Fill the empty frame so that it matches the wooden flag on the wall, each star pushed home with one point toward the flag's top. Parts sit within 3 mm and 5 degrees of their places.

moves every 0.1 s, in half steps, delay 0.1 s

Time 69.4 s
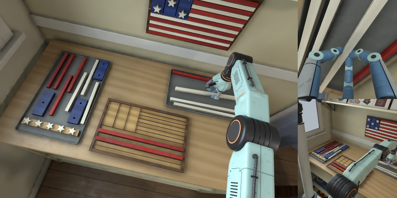C562 R604688364500600501513499599010t500481646i507508643m494508643e581608282

R500500500498500499500i496493497
Ri496493496m504492496
hold
R498498499
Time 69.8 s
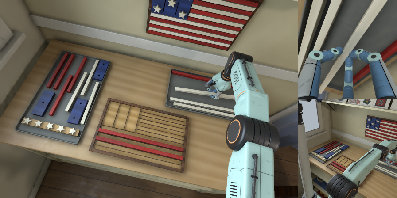C562 R604688363500600500513500599010t500481646i507508643m494508643e580608282

R495492497
R490486493
R485482490t500512495i495493496m505492496
R482480488
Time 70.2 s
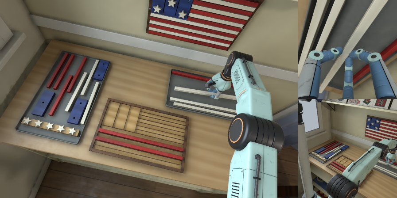C562 R602686362501600500513500599010t500481646i507508642m494508642e579602281

R465480477
R444480465
R432484454
R432494450499502502500t500511495i497493497m503492497
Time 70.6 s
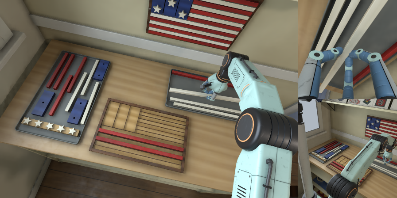C562 R591682355501600500513500599010t500481646i507508642m494508643e574584277

R434498451498502503500
R436500452495502504500
R431500452t500510495
R430502450496502502500
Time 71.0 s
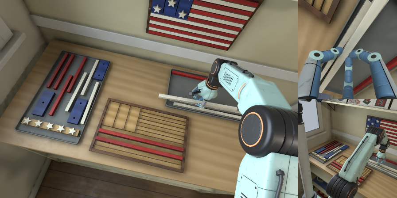C562 R576682344499600499515502599010t500480646i507507642m494507643e567572273

R431502452496502502500
R433502453498502503500t500512494
R432500454498502503500t500513494i495493496m505492495
R430498453496502502500m505491495
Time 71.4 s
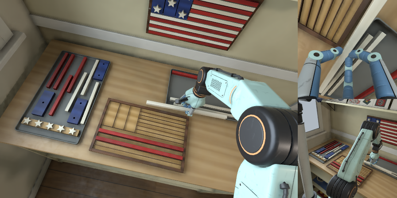C562 R563682335498600497516503599010t500480646i507507642m494507643e561566269

R429500452496502502500t500514494i494492496m506491495
R429502452498504503500
R430500450498504503500
R429500448496502502500t500513494m505491495
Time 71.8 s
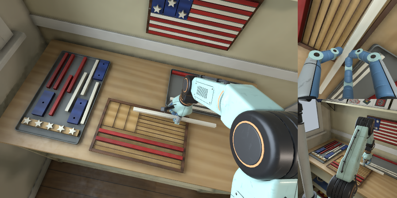C562 R545683323496600496519505598010t500480646i507507643m494507643e552559264

R429500448496502502500t500512494i496493496
R431500449498502503500t500512495i497494497m503492497
R430500450498502503500t500511495
R431500452495502504500
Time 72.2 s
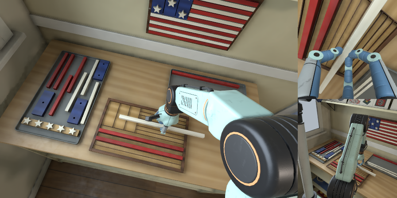C562 R532683313495600494520507598010t500480646i507507643m494507643e546555261

R433498453i498494497
R435498454498502503500i496495497m504494497
R445502460
R458506469
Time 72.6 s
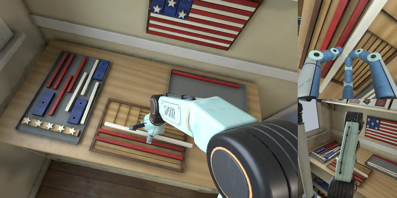C562 R516683302493599492521509597010t500480646i507507643m494507643e538552256

R465510477
R467512481
R480510487
R492508494
